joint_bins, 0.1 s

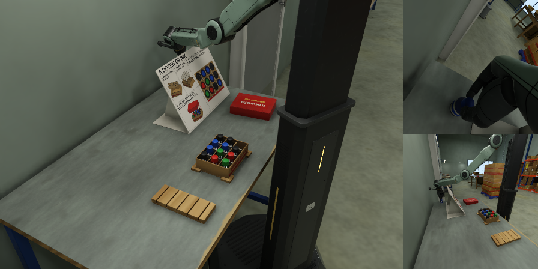R joints -8 39 40 -34 -78 87, 732 -9 66, -6 5 -100, 31 -95 -6, 9, tips 19 35 148, 21 73 150, 8 53 87, -13 48 77. Torso joints 839. Base. Camera -758 864 842, 70 -45 -56, -55 -84 -1

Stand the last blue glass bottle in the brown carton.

127 125 136 129 123 126 0 128 129 127 128 127 128 128 128 127 128 128 128 128 128 128 128
